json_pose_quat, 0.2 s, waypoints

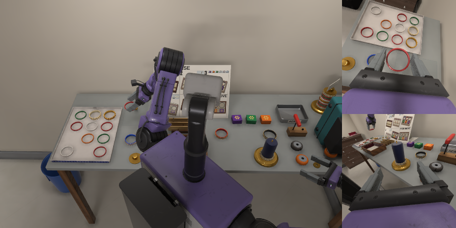R 583 -179 877, -8 97 -21, 100 8 0, 94. L 195 614 928, -57 46 -68, 63 78 0, 68. Base. Camera -271 -296 1858, 44 55 -71, 76 -65 -2
{"right": {"position": [0.583, -0.179, 0.877], "rotation": [0.463, -0.526, -0.571, -0.426], "gripper": 0.094}, "left": {"position": [0.195, 0.614, 0.928], "rotation": [0.379, -0.304, -0.864, -0.135], "gripper": 0.068}, "base": [0.000, 0.000, 0.000]}

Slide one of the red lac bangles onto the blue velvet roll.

{"right": {"position": [0.584, -0.179, 0.877], "rotation": [0.463, -0.525, -0.575, -0.424]}, "left": {"position": [0.252, 0.581, 0.933], "rotation": [0.362, -0.379, -0.835, -0.166], "gripper": 0.066}, "base": [0.001, 0.000, 0.001]}
